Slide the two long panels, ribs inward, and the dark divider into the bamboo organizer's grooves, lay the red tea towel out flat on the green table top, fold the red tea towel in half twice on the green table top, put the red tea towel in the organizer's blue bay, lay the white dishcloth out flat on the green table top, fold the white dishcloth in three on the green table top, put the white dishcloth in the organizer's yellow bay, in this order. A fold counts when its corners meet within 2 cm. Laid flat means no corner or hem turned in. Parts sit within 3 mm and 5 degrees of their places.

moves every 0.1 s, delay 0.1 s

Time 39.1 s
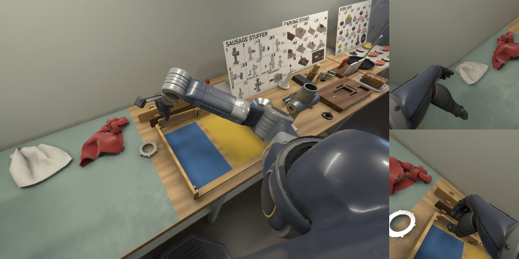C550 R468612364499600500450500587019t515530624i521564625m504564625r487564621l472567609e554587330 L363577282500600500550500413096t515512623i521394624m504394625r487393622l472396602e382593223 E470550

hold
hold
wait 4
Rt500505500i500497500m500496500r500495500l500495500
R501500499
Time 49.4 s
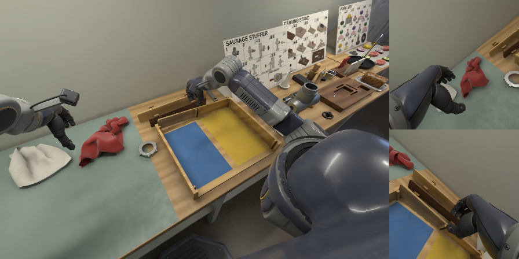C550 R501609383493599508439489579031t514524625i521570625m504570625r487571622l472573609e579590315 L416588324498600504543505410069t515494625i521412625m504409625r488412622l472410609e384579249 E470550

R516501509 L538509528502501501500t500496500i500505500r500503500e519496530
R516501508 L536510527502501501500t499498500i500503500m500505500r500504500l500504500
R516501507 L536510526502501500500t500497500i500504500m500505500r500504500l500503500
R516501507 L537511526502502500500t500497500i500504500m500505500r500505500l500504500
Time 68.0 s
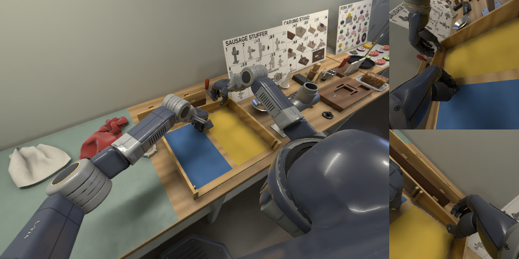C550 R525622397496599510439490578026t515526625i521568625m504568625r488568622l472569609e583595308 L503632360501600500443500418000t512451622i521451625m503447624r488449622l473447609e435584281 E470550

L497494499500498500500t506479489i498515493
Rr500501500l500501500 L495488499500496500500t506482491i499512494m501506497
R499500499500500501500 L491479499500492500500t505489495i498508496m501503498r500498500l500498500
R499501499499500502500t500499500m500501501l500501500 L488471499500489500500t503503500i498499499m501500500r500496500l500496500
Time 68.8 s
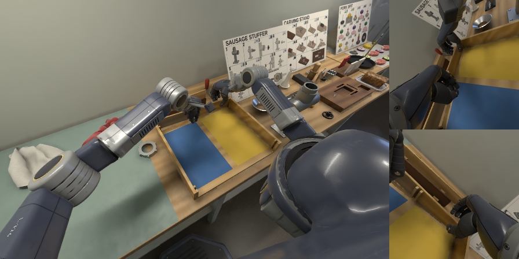C550 R525623397494599509439489578028t515525625i521568625m504569626r488569622l472570609e583595308 L493614362500600501470501405008t515464624i521442625m504441625r488441622l473439609e430577282 E470550

R500500499 L485489502502486500500t500506500i500495500m500496500r500495500l500495500
L485493502502486500500t500504500i500496500m500496500l500496500
L484495502502485500500t500504500i500496500r500497500
L484496501502485500500t500504500i500496500m500496500r500497500l500496500
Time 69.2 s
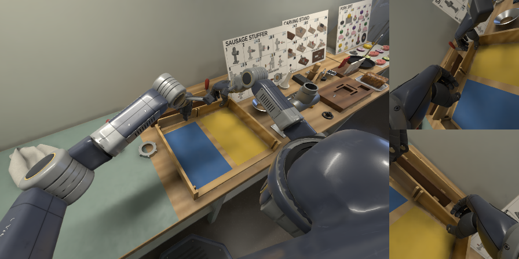C550 R525624397494599509439489578028t515525625i521568625m504569626r488569622l472570609e583595307 L487611363500600503489503401016t515469624i521438625m504437625r488437622l473435609e428576282 E470550

R499500498 L485496501502486500500
L485496502502486501500t500503500i500497500m500497500r500497500l500497500
L484496502502485501500
R500500499 L485496501502485500500t500503500i500497500m500497500r500497500l500497500
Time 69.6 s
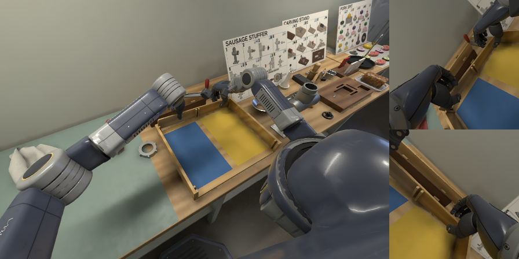C550 R525624397494599509439489578028t515525625i521568625m504569626r488569622l472570609e583595307 L481610365499600506512507401023t515472624i521434625m504434625r488434622l473431609e427576282 E470550

L485497501502486500500
R500500498 L486497501502486500500t500503500i500497500m500498500r500497500l500497500e502495502
R499500498 L488500500502487501500
L490504500502490501500i500499500l500499500
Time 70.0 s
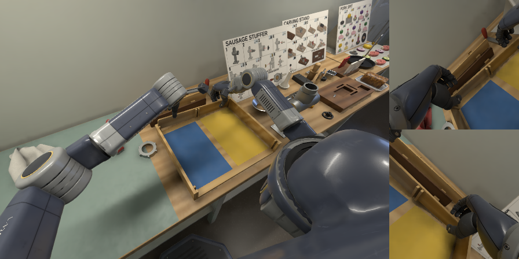C550 R525624396494599509439489578028t515525625i521568625m504569626r488569622l472570609e583595307 L474609366497599509534510407030t515475624i521431625m504431625r488430622l472428609e428575282 E470550

R500500499 L494511500501495500500
R500501499 L496516499500498500500
L498518499
R500500499 L499517499
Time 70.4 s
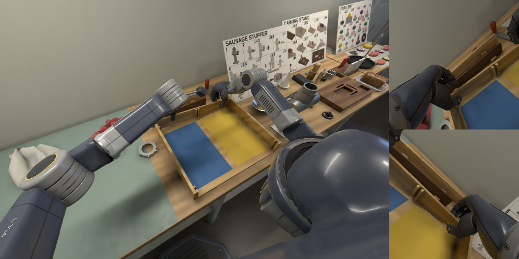C550 R525625397494599509439489578028t515525625i521568625m504569626r488569622l472570609e583596307 L473616366496599509537510408030t515476624i521431625m504431625r488430622l472428609e428578281 E470550

R500500499 L499513498
L499508498
hold
hold
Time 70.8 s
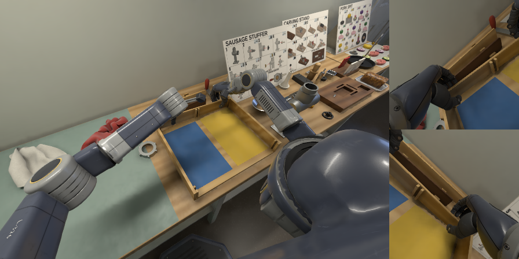C550 R525625397494599509439489578028t515525625i521568625m504569626r488569622l472570609e583596307 L473620366496599509537510408030t515476624i521431625m504431625r488430622l472428609e428580281 E470550

L500499499
hold
Rt500501500i500499500m500499500r500497500l500497500 Lt500497500i500503500m500503500r500504500l500503500
Rt500506499i500497499m500498499 Lt501496500i500501500m500501500
Rt500503500i500498500m500497500l500498500 Lt501487497i499506499m500503499r500503500l500503500
Rt500506498i500497499m500498499 Lt500498500i500501500m500501500
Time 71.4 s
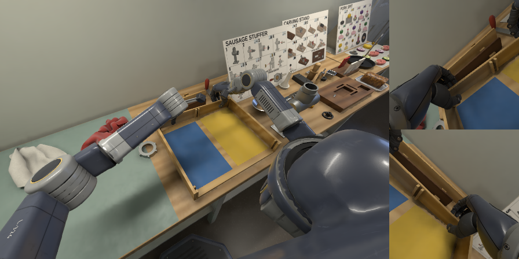C550 R525625397494599509439489578022t515529624i521566625m504567625r488566622l472568609e583596307 L473620366496599509537510408022t515470624i521433625m504433625r488434622l472431609e428580281 E470550

Rt500499500i500499500m500499500 Lt501491498i500505499m500503500
Lt500503501i500499500m500499500
Rt500501501i500498501m500497501r500495500l500496500 Lt501494499i500504500m500502500r500505500l500505500
Ri500497500m500496500r500494500l500495500 Lt499501502i500502501m500504501
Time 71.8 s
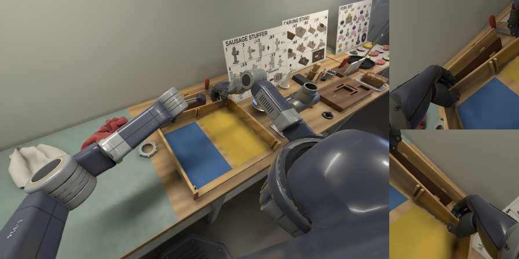C550 R525625397494599509439489578020t515529624i521564625m504565625r488565622l472567609e583596307 L473620366496599509537510408016t516466623i521436625m504434625r488435622l472433609e428580281 E470550

Rt500504500i500496500m500495500r500494500l500495500 Lm500504501r500506500l500505500
Rt500504500i500495500m499494500l500495500 Lt499500501i500504500m500505500r500504500l500505500
Rt500504500i500496500l500497500 Lt500499500i500501500m500501500r500503500
Rt500503499i500499499m500499499 Lt501488496i500506498m500504498
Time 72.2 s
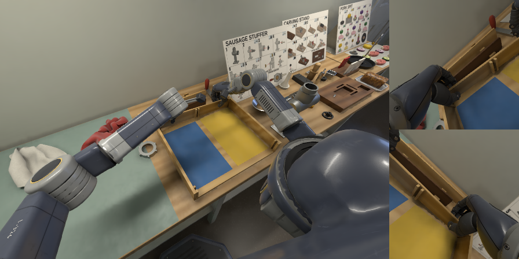C550 R525625397494599509439489578008t515535624i521558625m504558626r488559622l472560609e583596307 L473620366496599509537510408010t515465624i521440625m504440625r488441622l472440609e428580281 E470550

Rt501511496i500494498m500497498 Lt500499500i500502500m500503500
Rt500502500i500499500m500499500 Lt500495498i500503499m500502499
Rt500507498i500496499m500497499r500494500l500495500 Lt501490496i499506498m500502499r500503500l500503500
Rt501514495i499492497m500496499l500494500 Lt502485494i499508497m500503498
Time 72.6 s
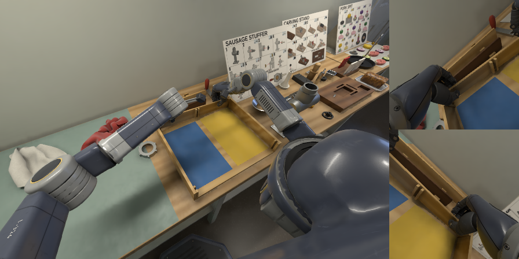C550 R525625397494599509439489578004t516538623i521557625m504556625r488557622l472559609e583596307 L473620366496599509537510408003t515460623i521442625m504443624r488442622l472441609e428580281 E470550

Rt502520492i499489496m501494498 Lt502484494i499509497
Rt503525488i499486494m501494497 Lt503477490i500514495m501505498
Rt503525488i499485494m501494497 Lt503477489i500514494
R499499499t503526488i499484494m500493497r500494497l500499500 Lt503476488i499516493m500507497r500502500l500501500
hold
Rt503526487i500484493 Ll500501500
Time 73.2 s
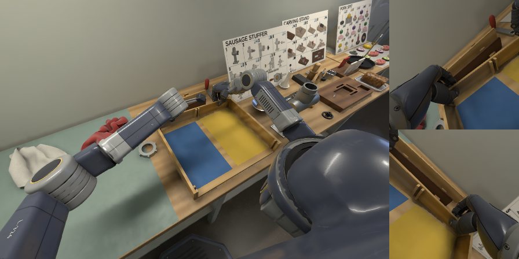C550 R525625397494599509439489578000t516540623i519556625m504554624r487552622l472554609e582596307 L473620366496599509537510408000t515458622i519442624m503444624r487445622l472444609e428580281 E470550

Rr501496498 Lr501505498
R499499499500500500500
hold
L499498499
L499497499
L499496499500500501500
L499494499
L500493498500500501500
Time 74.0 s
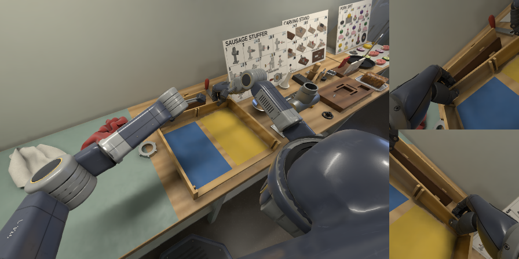C550 R524625397493599509439489578000t516540623i519556625m504554624r487552622l472554609e582596307 L473619366495599509537510408000t515458622i519443624m503444624r488446622l472444609e428580281 E470550

L500493498
L500493498500500501500t502475488i501517493m501507497r500504498l500501500
hold
R500500498500500500500 L500495499
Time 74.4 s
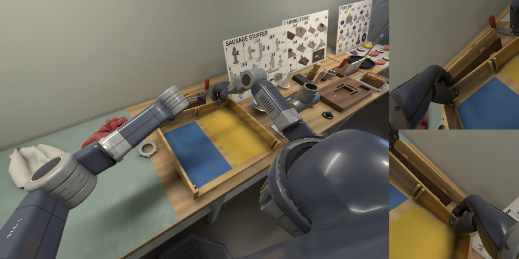C550 R524625397493599509439489578000t516540623i519556625m504554624r487553622l472554609e583596307 L473618366494599509537510408000t516458623i521443625m504444624r488446622l472445609e429579281 E470550

L500493498
L501493498500500500500
hold
R500501498t502525488r501497499
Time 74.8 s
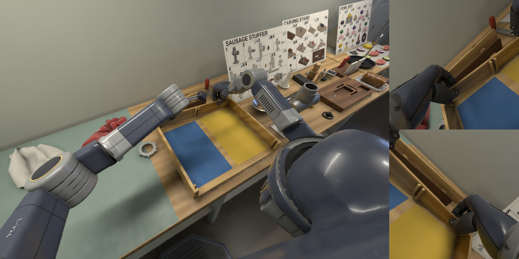C550 R525625397493599509439489578000t516540623i519556625m504554624r488553622l472554609e583596307 L473617366494599508537510408000t516459623i521443625m504444624r487446622l472445609e429579281 E470550

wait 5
L501497498
L501498499
R500500498 L500500499500500499500
L500502498501500499500
R500499498 L500502498501500499500e498500499
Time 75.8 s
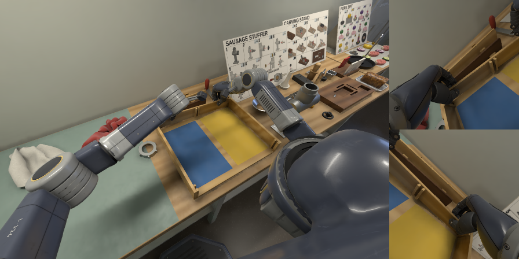C550 R525625397493599509439489578000t516540623i519556625m504554624r488553622l472554609e583596307 L473619366495599509537510408000t516458623i521443625m504444624r487446622l472445609e429579281 E470550

R500498498 L501501497501500499500
L501500497501500499500
Lt501476488i499516493m501508496
hold
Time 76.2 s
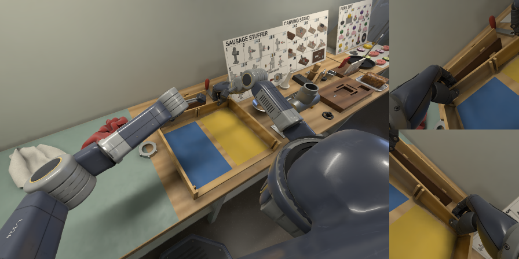C550 R525625396493599509439489578000t516540623i519556625m504554624r488553622l472554609e583596307 L473620366496599510537511408000t516458623i521443625m504444624r487446622l472445609e428580281 E470550

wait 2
Rt501519492i501487495m500494498r500498499 L501501498t500481491i499512495m500506497r500503499
Rt500507498i500496499m500498499r500499500 Lt500493498i500504499m500502499r500501500
Rt500499500i499501500m500501500r500501500l500501500 Lt500501500i500499500m500499500r500499500l500499500
Rt500498500i499502500m500502500r500502500l500502500 Lt500502500i500498500m500498500r500498500l500497500
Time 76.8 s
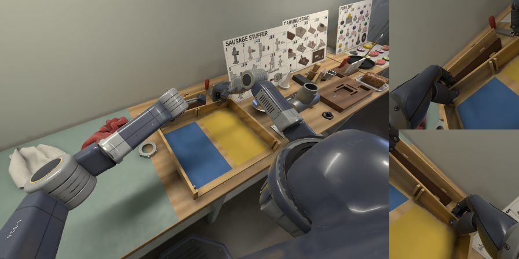C550 R525625397493599509439489578002t515539623i520557625m504555625r488553622l472554609e583596307 L473620366496599510537511408002t515460623i521442625m504443624r487446622l472445609e428580281 E470550

Rt500497500i500503500m500503500r500504500l500504500 Lt500503500i500497500m500497500r500496500l500496500
Rt500497500i500504500m500504500r500505500l500505500 Lt500504500i500496500m500496500r500496500l500495500
Rt500493500i500507500m500508500r500511500l500509500 Lt500509501i500492500m500492501r500490500l500490500
Rt500493501i501505500r500508499 Lt500509501i500494500m500494501l500490500
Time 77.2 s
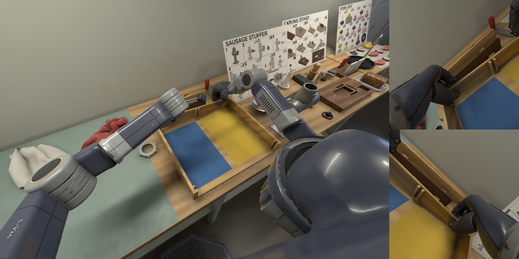C550 R525625397493599509439489578011t515535623i519562625m504560625r488560622l473560609e583596307 L473620366496599510537511408013t515465623i521436625m504438625r487440622l472438609e428580281 E470550

Rr500506500l500507500 Li500498500
Rr500502500l500505500
Rt500495500i501503500m500504500r500504500l500506500 Lt500505500i500498500m500496500r500496500l500496500
hold
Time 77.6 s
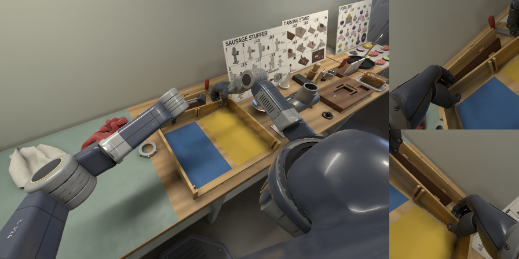C550 R525625397493599509439489578020t515529624i520565625m504565625r488566622l473567609e583596307 L473620366496599510537510408022t515471624i521434625m504434625r487434622l472431609e428580281 E470550

hold
Ri500501500
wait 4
L499499499
hold
hold
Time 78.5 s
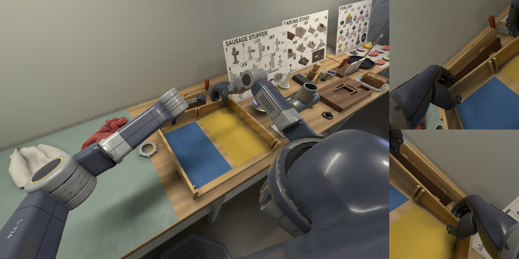C550 R525625397493599509439489578028t515525624i521568625m503568625r488569622l473571609e583596307 L473620366496599510537510408029t515475624i521431625m504431625r487430622l472428609e428580281 E470550

L499499498
hold
R499498498
R500494498 L500500499500499499500
R500490499 L500501499499498499500t500501500i500499500m500499500r500499500
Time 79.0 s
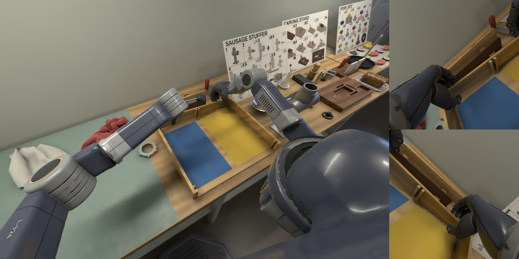C550 R525623397493599509439489578028t515525624i521568625m503568625r488569622l473571609e583595307 L473621366497600509538510408029t515475624i521431625m504431625r487430622l472428609e428580281 E470550

R500483498 L501501499498497499500
R499478496 L501501499497496499500t500502500l501499500
R499478494500498500500t500505499i500498500m501499500 L501501499497496499500
R499483491500494500500t500502500m501498500r500498500l500498500 L501501500498496499500l500499500
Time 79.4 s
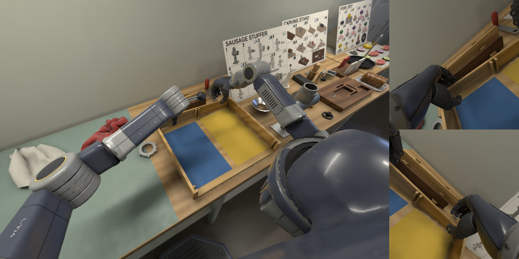C550 R525615395493599509437489577025t515527624i521567625m504568625r488569622l473571609e584592309 L473622366498600505543505410032t515477624i521430625m504430625r487429622l473427609e431579282 E470550

R498490487499490499500t500505499i500498499m500499500 L501501500499497499500
R496495483499487498500t500501501i500498500m500498500r500497500l500497500 L501501500499498499500
R496498482499485498500t500503500i500498500m500499500r500497500l500497500e503496500 L500502500
R496500481499485498500t501511497i500494499m500497499r500496500l500496500 L500502499499499499500
